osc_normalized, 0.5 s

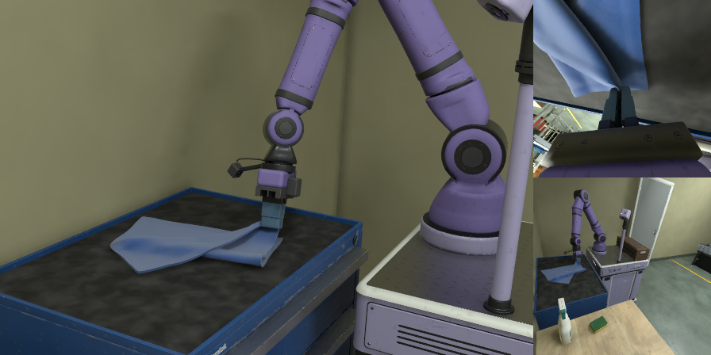R 555 216 1010, -5 26 -96, 14 -95 -27, 4. Camera -48 1394 1481, 45 -85 -28, -88 -47 4

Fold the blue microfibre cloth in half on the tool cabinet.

[-0.003, -0.016, -0.107, 0.102, 0.007, 0.007, 0.59]
